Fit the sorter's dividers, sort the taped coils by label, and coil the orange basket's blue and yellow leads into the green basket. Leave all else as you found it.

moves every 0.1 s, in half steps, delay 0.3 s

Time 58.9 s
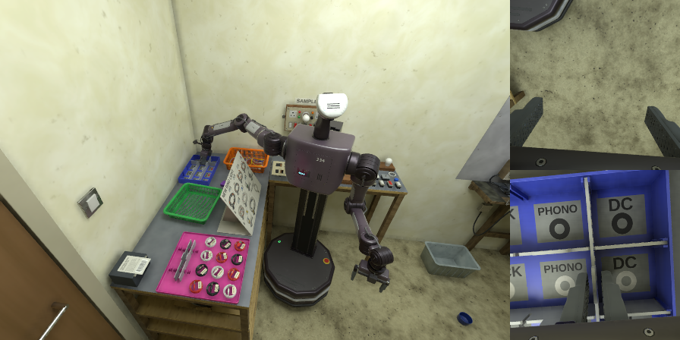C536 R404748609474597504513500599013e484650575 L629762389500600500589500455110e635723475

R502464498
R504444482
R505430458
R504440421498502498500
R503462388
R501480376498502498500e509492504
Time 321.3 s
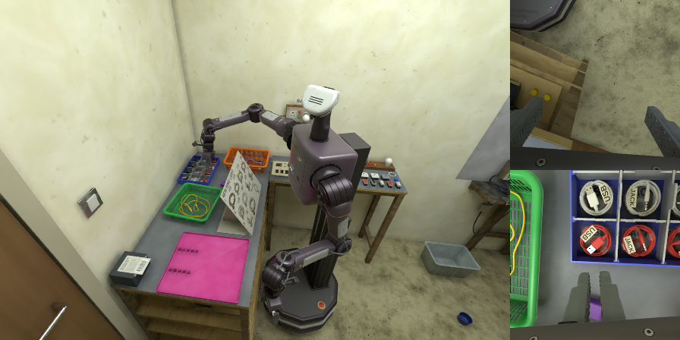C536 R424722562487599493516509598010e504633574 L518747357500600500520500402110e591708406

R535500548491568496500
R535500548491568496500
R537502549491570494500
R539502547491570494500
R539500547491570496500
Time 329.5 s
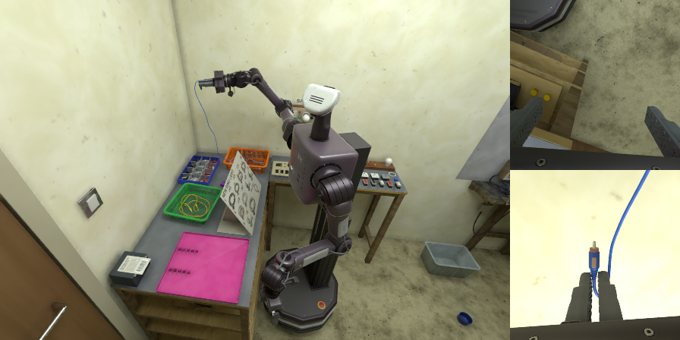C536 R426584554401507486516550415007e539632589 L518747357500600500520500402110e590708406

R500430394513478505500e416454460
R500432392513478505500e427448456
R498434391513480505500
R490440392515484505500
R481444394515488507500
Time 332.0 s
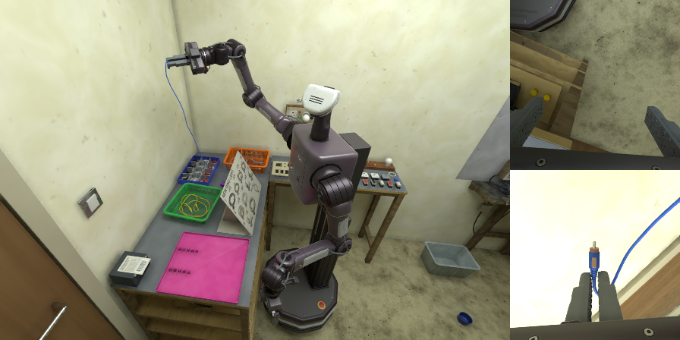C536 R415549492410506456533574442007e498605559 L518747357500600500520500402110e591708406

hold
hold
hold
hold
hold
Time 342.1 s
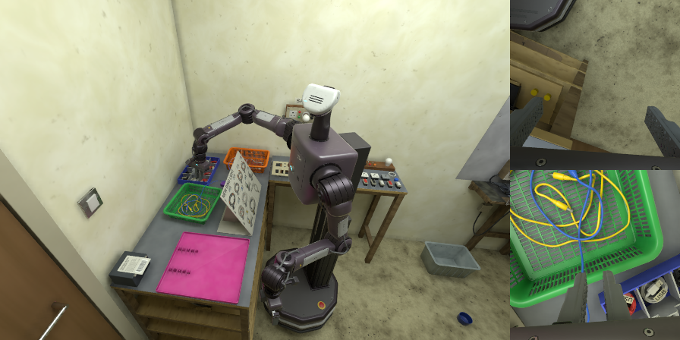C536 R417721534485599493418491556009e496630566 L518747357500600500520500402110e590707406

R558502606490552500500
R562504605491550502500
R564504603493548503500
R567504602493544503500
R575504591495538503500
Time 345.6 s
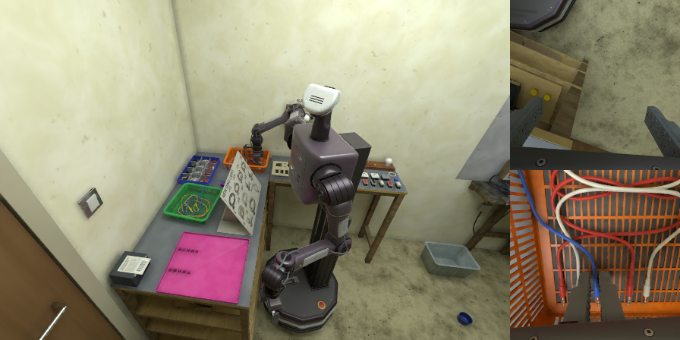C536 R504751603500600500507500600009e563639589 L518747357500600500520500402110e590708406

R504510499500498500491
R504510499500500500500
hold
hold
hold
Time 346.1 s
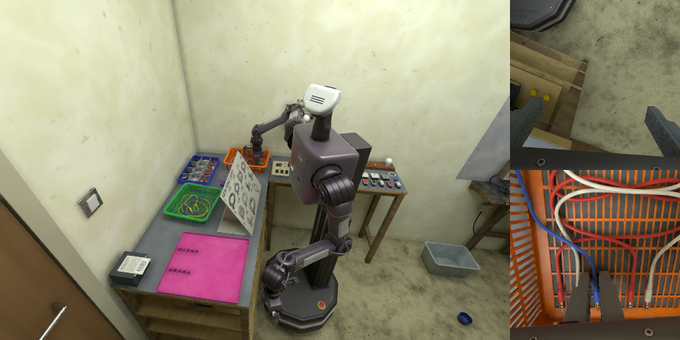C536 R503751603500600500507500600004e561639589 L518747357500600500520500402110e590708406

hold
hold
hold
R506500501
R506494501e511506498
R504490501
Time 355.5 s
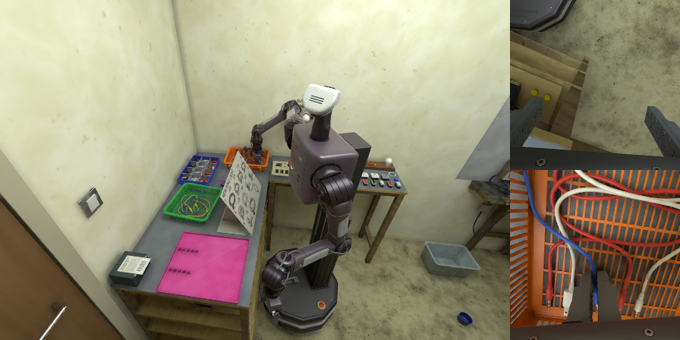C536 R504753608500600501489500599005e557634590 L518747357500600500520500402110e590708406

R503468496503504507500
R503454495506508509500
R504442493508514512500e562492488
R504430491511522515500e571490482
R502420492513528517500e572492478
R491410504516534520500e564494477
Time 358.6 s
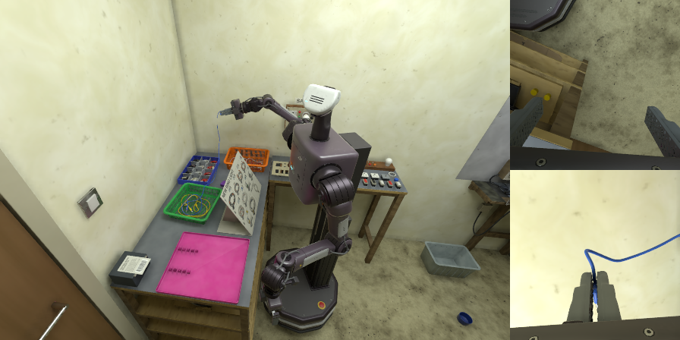C536 R445636580403524503524595481005e575660581 L518747357500600500520500402110e590708406

R488438393484486499500e432458525
R494440391488484498500e428454520
R501442388493482496500e427450516
R506446385497478495500e426448511
R510452384498478498500
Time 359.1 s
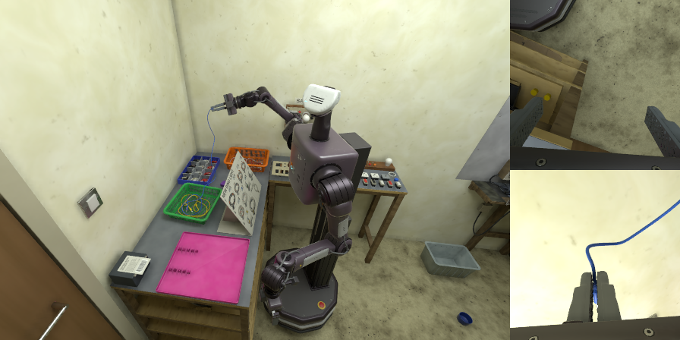C536 R439618551403522486525590466005e557650588 L518747357500600500520500402110e590708406

R512456382498478500500
R508458381500478502500
R504460380503480505500
R496464383507484506500
R489466385511488504500
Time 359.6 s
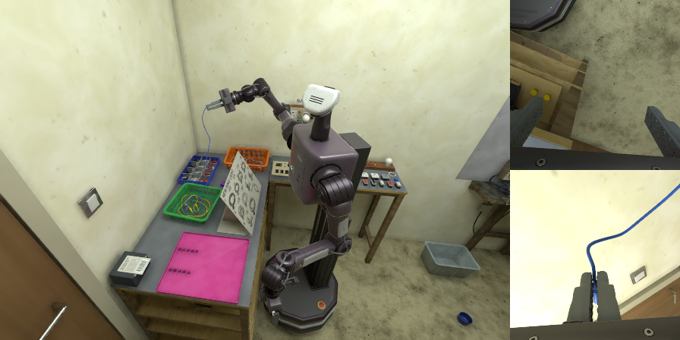C536 R441606519409523467534589470005e538635589 L518747357500600500520500402110e590708406

R483466394515492505500e420420455
R482468410518494504500
R488474438516496503500
R496486462512500502500
R501492484
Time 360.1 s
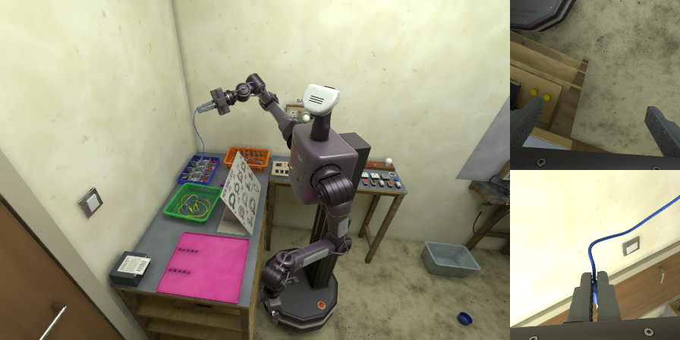C536 R436597489412525460533593484005e516615579 L518747357500600500520500402110e590708406

hold
hold
hold
hold
hold
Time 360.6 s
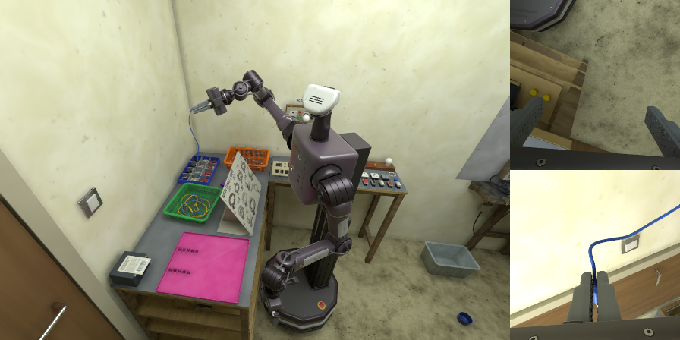C536 R435595484412526461532594489005e512610574 L518747357500600500520500402110e590708406

hold
hold
hold
hold
hold
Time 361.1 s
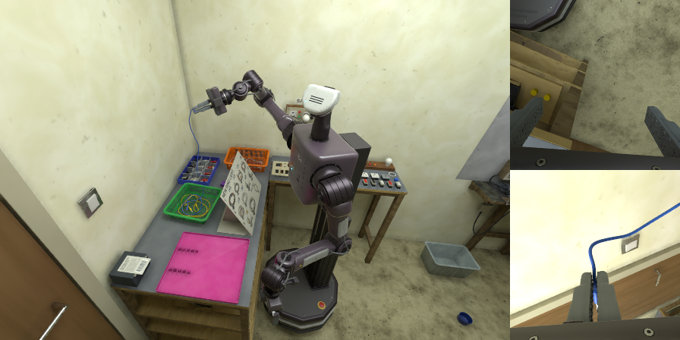C536 R435595484412526461532594489005e512610575 L518747357500600500520500402110e590708406

hold
hold
hold
hold
hold
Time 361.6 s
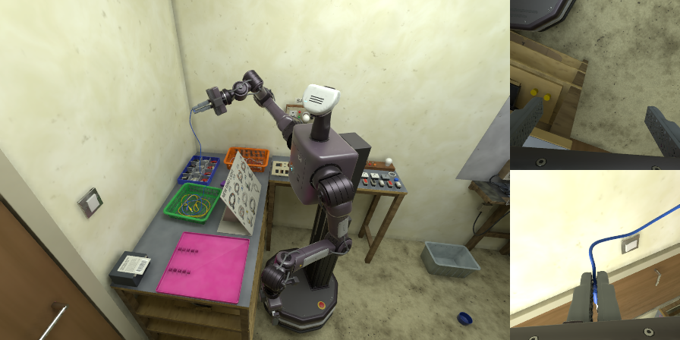C536 R435595484412526461532594489005e512610575 L518747357500600500520500402110e590708406

hold
hold
hold
hold
hold
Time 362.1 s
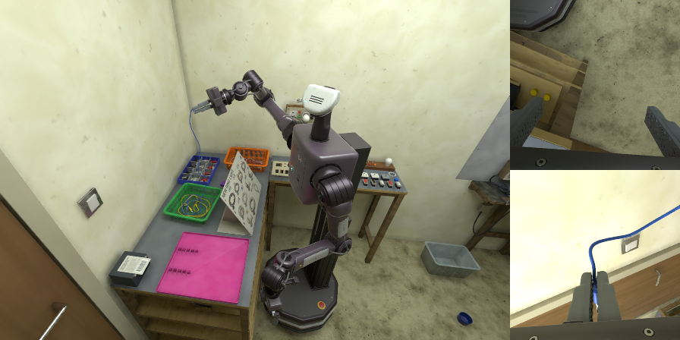C536 R435595484412526461532594489005e512610575 L518747357500600500520500402110e590708406

hold
hold
hold
hold
R509508488496498497500
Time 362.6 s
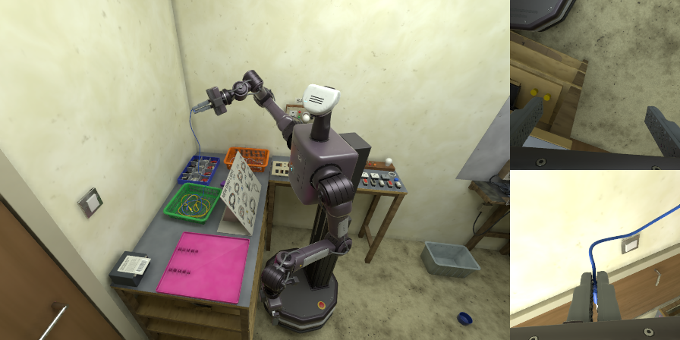C536 R435595484412526461532594489005e512610575 L518747357500600500520500402110e590708406

R514520472493496492500
R513532448490494490500
R510542424486492487500
R492550411489492483500
R474550411491492484500e453486451
R451548420495496487500e454488447
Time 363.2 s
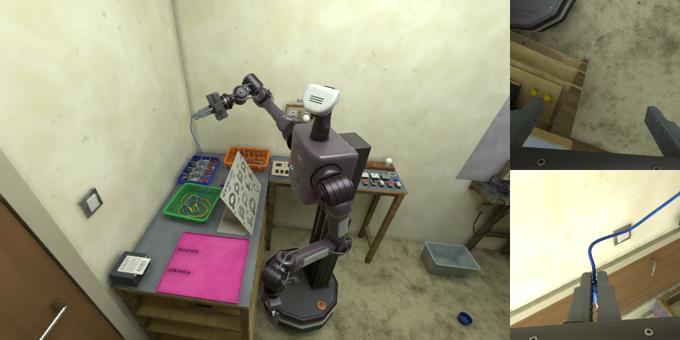C536 R437603471416530454542589483005e508610571 L518747357500600500520500402110e590708406

R435546438500500488500
R421546469506504491500
R411546498511508496500
R408548518513510499500
R406550527513512497500e477506471
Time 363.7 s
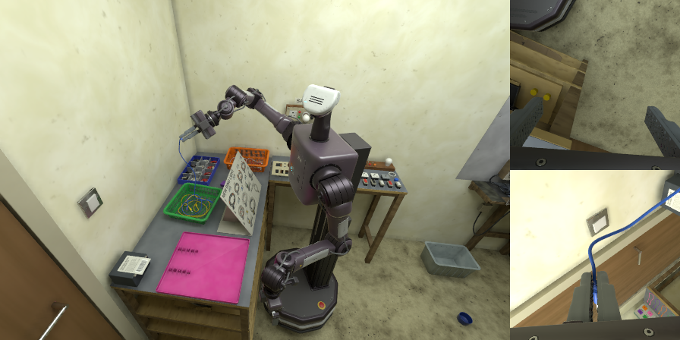C536 R421616454421539453552584483005e495607557 L518747356500600500520500402110e591708406

R408552530511512494500e478506469
R410552528511510494500e476510466
R411554526511508494500e476510460
R414554529511508494500
R426558544515506495500
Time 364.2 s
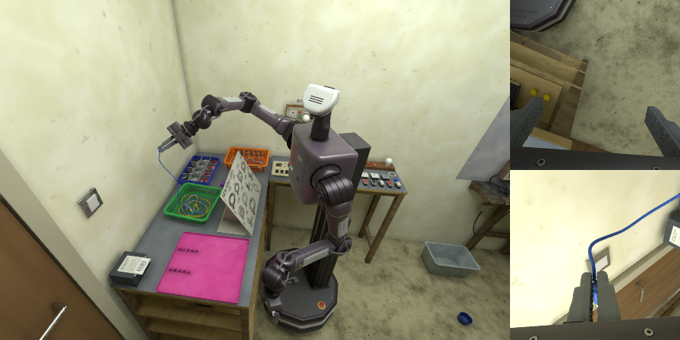C536 R395631460419548466555583487005e488610548 L518747357500600500520500402110e591707406

R443560560519502496500
R472562578526498493500
R497562591532494492500
R511566594535492491500
R514568591537490489500e512502523
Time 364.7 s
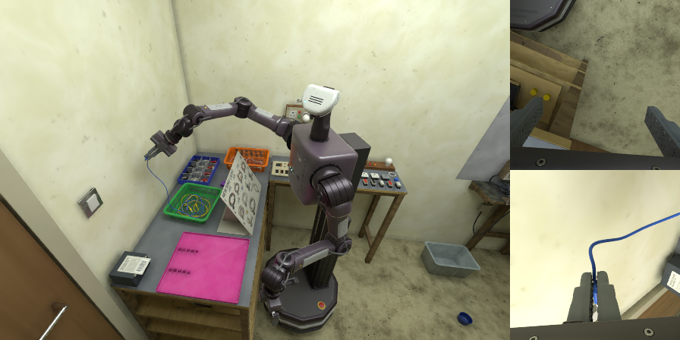C536 R377648474422558478560580500005e484613543 L518747356500600500520500402110e591708406

R515572583535488489500e508502518
R519576577531486488500
R530580572530486484500
R544582564526488481500
R552584556521492478500
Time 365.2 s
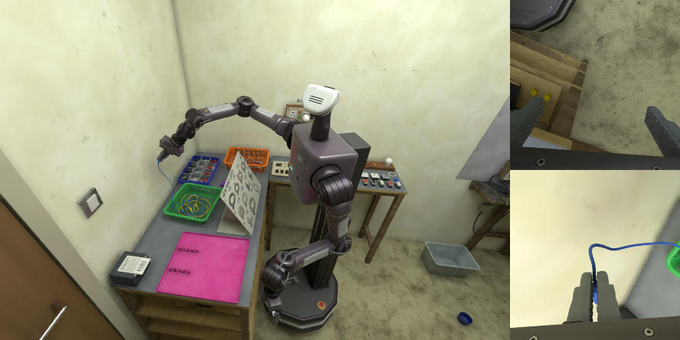C536 R380668498430571491565569532005e488615551 L518747357500600500520500402110e591708406

R554588546516494475500
R553592538510496473500e496518501
R557594530506502471500e493516494
R560594527500512469500e488522489
R563590521496522469500
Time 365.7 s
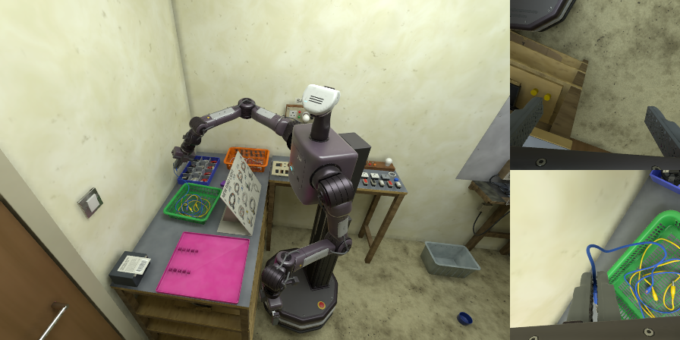C536 R394693513448585500575546548005e489620556 L518747357500600500520500402110e591708406

R572586515492532468500
R581580505490542469500
R584572489487552475500
R584564470486560479500
R575554454487564483500
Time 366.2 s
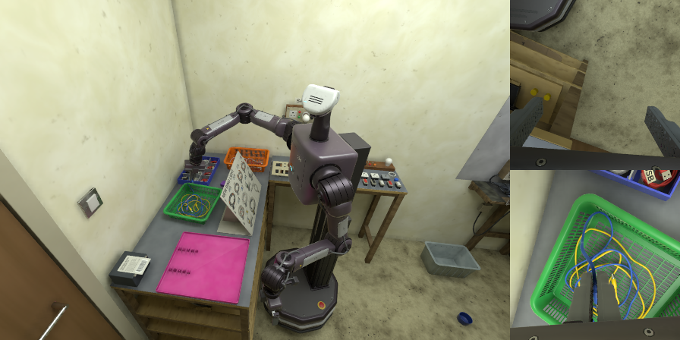C536 R412719518477597504594522525005e487628555 L518747357500600500520500402110e591708406

R563548442486566489500e491528486
R541542431488566491500
R520538424488566491500
R499534424489568492500
R484534431491568492500
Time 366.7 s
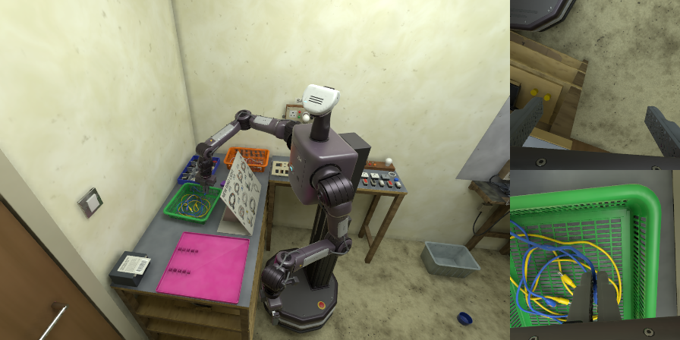C536 R430734504492600500593507464005e485637552 L518747357500600500520500402110e591708406

R471536445493568496500
R463538460492566500500
R468532477493552503500
R478524489495536503500
R489510496497520504500
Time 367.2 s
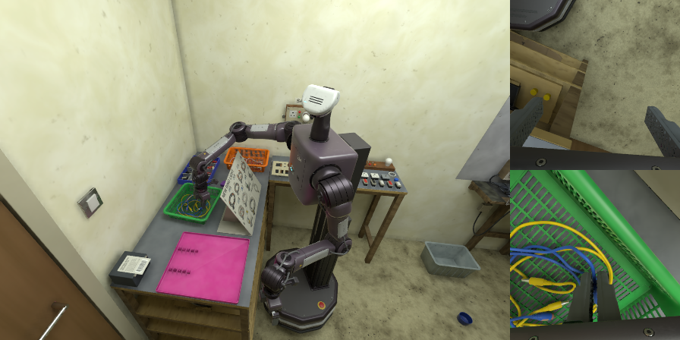C536 R423746487496600494547497412005e479648536 L518747356500600500520500402110e591708406

hold
hold
hold
hold
hold
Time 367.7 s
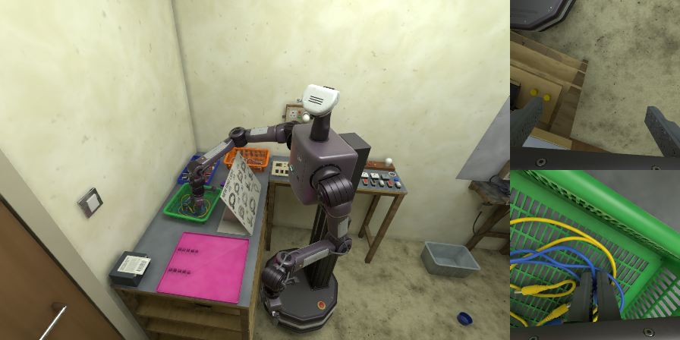C536 R421748486493600494536496407005e479651533 L518747357500600500520500402110e591708406

hold
R502498502
hold
hold
hold
R502498500500500500511
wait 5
R504492501
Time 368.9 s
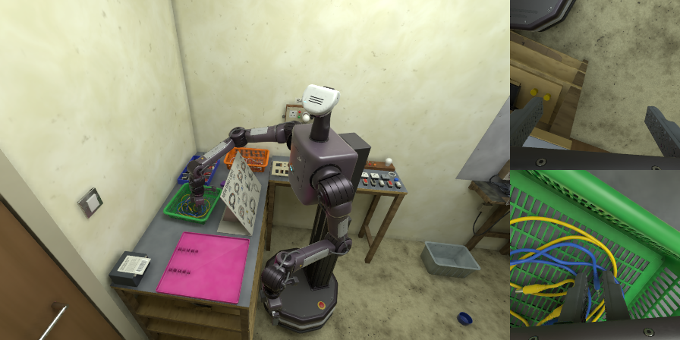C536 R421748486494600494536496407016e479651533 L518747356500600500520500402110e591708406

R504482501
R502464500e497478504
R500446500500500502500
R499432504499500506540
R499424506500500512540
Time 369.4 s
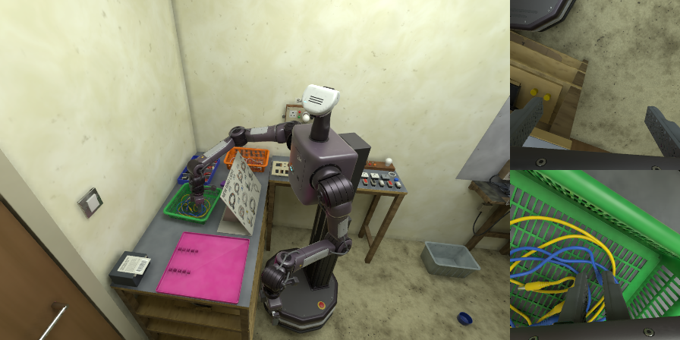C536 R421744486494600494536496407016e479649534 L518747357500600500520500402110e591708406

R494418507498500520540
R492414509499502526540
R488412510498502528540e519468547
R488414510498500528540e519466545
R486416509497500526540e519470537
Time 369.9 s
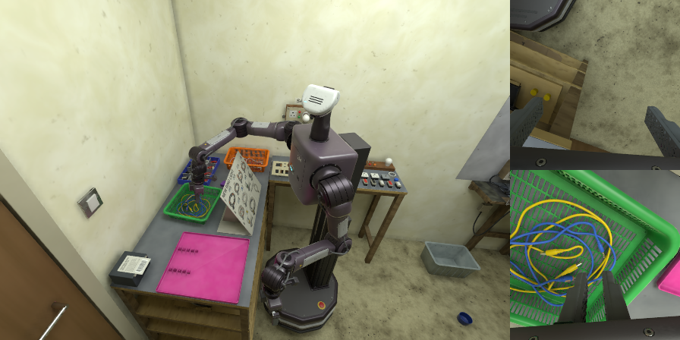C536 R419723487478597493535501406030e482640546 L518747357500600500520500402110e591708406

R485420511498500520540
R487434512500500512540
R492456509499500506540
R497476504500500502540
R502490500500500500530
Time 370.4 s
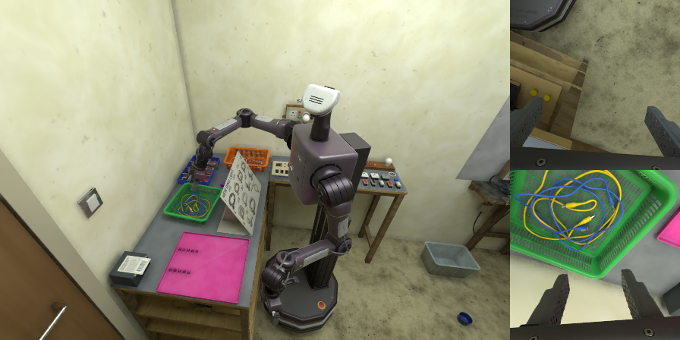C536 R415701491458591491534507406065e487632556 L518747357500600500520500402110e591708406

R502498498
hold
hold
hold
hold
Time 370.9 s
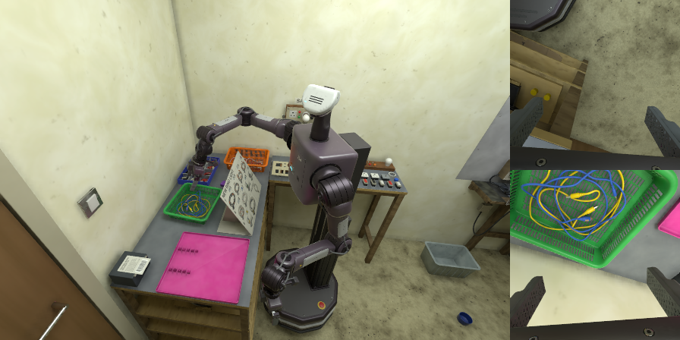C536 R414698491458590491534507406110e488631556 L518747357500600500520500402110e591708406

hold
hold
hold
hold
hold
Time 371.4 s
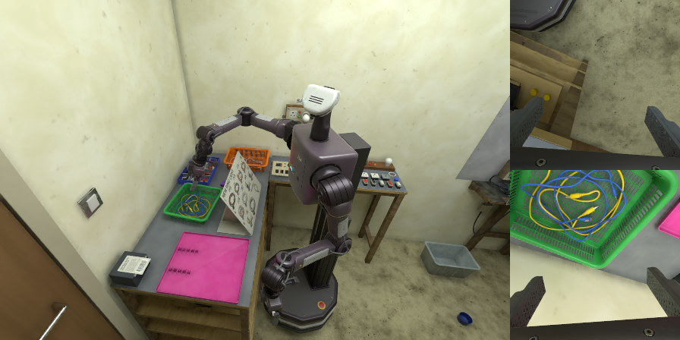C536 R414698491458590491534507406110e488631556 L518747357500600500520500402110e591708406

hold
hold
hold
hold
hold
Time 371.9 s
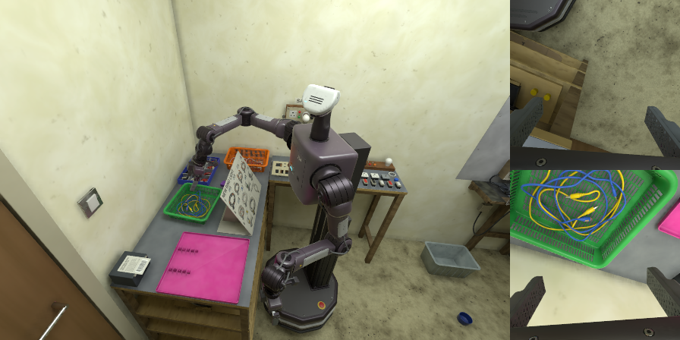C536 R414698491458590491534507406110e488631556 L518747357500600500520500402110e591708406

done
